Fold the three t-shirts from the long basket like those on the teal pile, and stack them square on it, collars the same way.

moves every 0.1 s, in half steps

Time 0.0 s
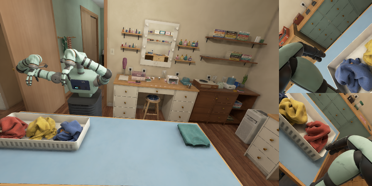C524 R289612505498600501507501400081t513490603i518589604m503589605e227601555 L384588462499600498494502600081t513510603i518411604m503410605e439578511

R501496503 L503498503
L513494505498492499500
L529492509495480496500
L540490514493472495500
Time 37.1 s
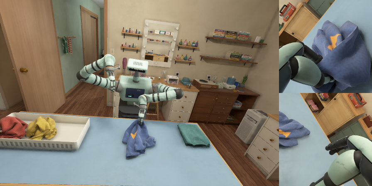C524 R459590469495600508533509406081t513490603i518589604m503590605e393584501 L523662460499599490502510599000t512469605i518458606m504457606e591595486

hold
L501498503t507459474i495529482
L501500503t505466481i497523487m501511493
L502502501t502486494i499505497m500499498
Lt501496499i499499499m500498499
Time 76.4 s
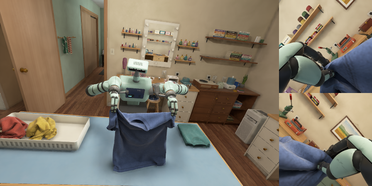C524 R476596395502582443506443418000t515539602i518550606m504545604e419604475 L559595397503580441495560580000t515462602i518451606m503460603e602589495

R495552554519500501500e477524504 L495554554521500502500
R496538557517500500500 L496540559518500503500e520494519
R497554555519500501500 L496554557519502501500
R495544554519500501500 L498542553519502501500
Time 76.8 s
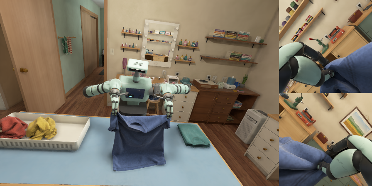C524 R476607407502589454506454412000t515539602i518550606m504545604e412608478 L558606409502587451495549587000t515462602i518451606m503460603e608589499

R497550555519500501500 L497550555519500501500
R497546555518500503500 L495548554519500501500
R497548555519500501500 L495548554519500501500
R497548555519500501500 L495548556519500501500
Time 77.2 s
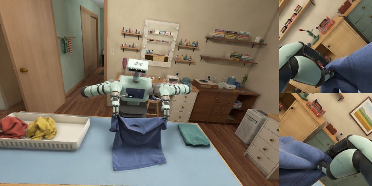C524 R475619420501594465507465406000t515539602i518550606m504545604e407610480 L558618422501593463494537593000t515462602i518451606m503460603e612590503

R497548555519500501500 L497548555519500501500
R496548557519500501500 L495548554519500501500
R496548557519500501500 L495546554519500501500
R495546554521500502500 L495546554519500501500
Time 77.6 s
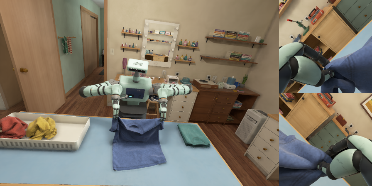C524 R474630433500598478507478403000t515539602i518549606m504545604e402611483 L557630434501597476494524597000t515462602i518451606m503460603e615591506

R495546554521500502500 L495546554519500501500e504500506
R495546554521500502500 L495548554521500502500
R495546554521500502500 L495548554521500502500
R496546552521500502500 L497548555520500499500
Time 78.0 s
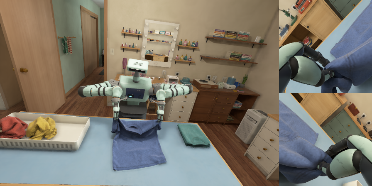C524 R473641445499600493507493401000t515539602i518549606m504545604e399612485 L556642447500600490494510599000t515462602i518451606m503460603e617592508

R495546554521500502500 L497546555520500499500
R495548554519500501500 L496546552521500502500
R495546554519500501500 L496548552521500502500
R495546554521500502500 L495548554519500501500
